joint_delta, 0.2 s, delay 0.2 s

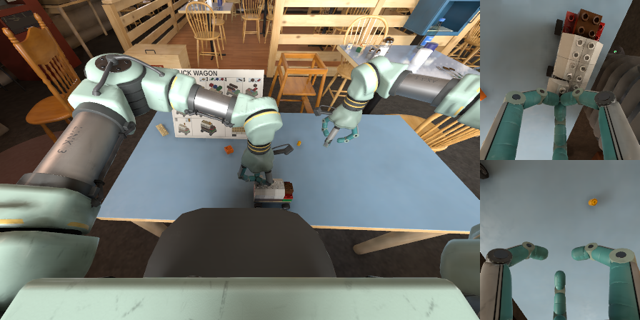R joints 102 51 -107 89 -113 98 -131, 535 -346 849, 0 0 -100, 73 -69 0, 40, tips 0 -28 133, 24 14 133, -25 14 133. L joints 99 6 -102 109 -110 89 -63, 378 -55 829, -3 -3 -100, -73 -68 5, 4, tips 0 10 133, 9 -5 133, -9 -5 132. Torso joints 254. Base. Head 0 52. Camera 102 -2 1282, 62 0 -79, 0 -100 0

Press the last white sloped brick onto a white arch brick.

R500500500500500500500501t500500500i500500500m501500500 L496494499504495498511496t500491493i487508489m512506491 B500500500 E501500
